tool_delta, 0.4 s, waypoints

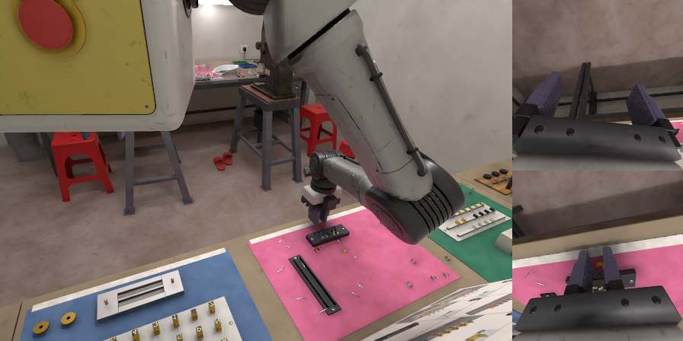R 196 530 648, 0 100 0, 91 0 42, 18. L -465 371 832, 0 100 0, 99 0 10, 94. Base. Camera 554, 2 51 86, 100 -3 0

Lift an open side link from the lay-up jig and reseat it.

R481497480500500500497 L500500500 B500500500
